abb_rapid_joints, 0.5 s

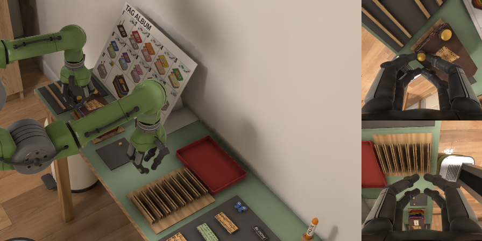R joints 1 -26 83 45 134 128 -51, 475 -203 159, 0 0 -100, -100 -7 0, 8, tips 19 -12 146, 18 12 146, -18 12 147, -18 -12 147. L joints 1 -35 92 28 32 -102 169, 446 206 77, 0 0 -100, 76 -65 0, 15, tips 18 15 146, 18 -17 147, -18 -7 147, -18 6 147. Torso joints 792. Base. Camera -11 -1001 1239, 43 58 -70, 84 -53 8
T_ROB_R: MoveAbsJ [1.0,-25.9,83.1,45.2,134.5,128.1,-50.6], vmax, fine, tool0;
T_ROB_R: g_MoveTo 7.8;
T_ROB_R: Set_thumb [18.5,-11.8,146.4];
T_ROB_R: Set_index [18.4,12.0,146.2];
T_ROB_R: Set_middle [-18.4,11.7,146.7];
T_ROB_R: Set_ring [-18.4,-11.9,146.6];
T_ROB_L: MoveAbsJ [1.4,-35.2,91.6,28.4,31.9,-101.9,169.4], vmax, fine, tool0;
T_ROB_L: g_MoveTo 15.5;
T_ROB_L: Set_thumb [18.4,14.6,146.4];
T_ROB_L: Set_index [18.4,-16.9,146.5];
T_ROB_L: Set_middle [-18.4,-7.1,146.8];
T_ROB_L: Set_ring [-18.4,5.8,147.0];
Set_torso [792.1];
Set_base [0.0,0.0,0.0];

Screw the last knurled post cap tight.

T_ROB_R: MoveAbsJ [1.0,-26.5,85.2,43.5,134.7,127.8,-50.4], vmax, fine, tool0;
T_ROB_R: Set_thumb [18.5,-11.6,146.3];
T_ROB_R: Set_index [18.4,12.1,146.3];
T_ROB_R: Set_middle [-18.4,12.0,146.8];
T_ROB_R: Set_ring [-18.4,-11.9,146.5];
T_ROB_L: MoveAbsJ [3.2,-36.1,87.6,36.4,33.8,-106.3,128.3], vmax, fine, tool0;
T_ROB_L: g_MoveTo 0.0;
T_ROB_L: Set_thumb [18.4,1.3,140.5];
T_ROB_L: Set_index [18.4,3.1,137.6];
T_ROB_L: Set_middle [-18.4,14.2,135.8];
T_ROB_L: Set_ring [-18.4,-15.1,135.1];
Set_torso [788.4];
Set_base [-0.1,0.0,0.0];
